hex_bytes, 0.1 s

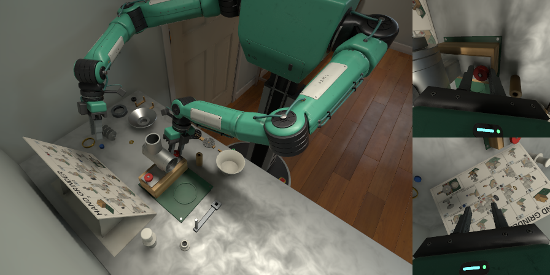R -367 620 520, -8 89 -45, 63 -30 -71, 41. L -111 763 543, -22 94 -27, 75 34 56, 31. Base. Camera 864, 1 77 63, 100 -2 0

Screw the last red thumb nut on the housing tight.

8008008008008008009FC8067FD7FD7EE804A88FFF800800800
